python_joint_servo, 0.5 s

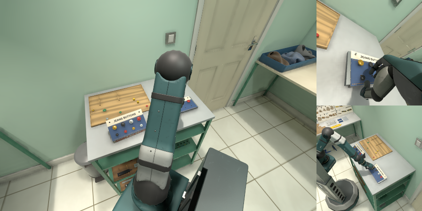R joints 76 32 121 -9 0, 197 -504 43, 0 0 -100, 23 -97 0, 12, tips 17 27 106, 17 66 108, 6 44 74. Torso joints 655. Base. Head -60 46. Camera -20 103 748, 35 -60 -72, -87 -50 0
arm.servo_j([1.334, 0.553, 2.104, -0.161, 0.001])
arm.gripper.move(0.012)
arm.move_thumb(0.017, 0.027, 0.106)
arm.move_index(0.017, 0.066, 0.108)
arm.move_middle(0.006, 0.044, 0.074)
torso.move(0.655)
base.move(0.000, 0.000, 0.000)
head.move(-1.049, 0.800)

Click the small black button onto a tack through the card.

arm.servo_j([1.338, 0.582, 2.089, -0.176, 0.000])
arm.move_middle(0.006, 0.044, 0.075)
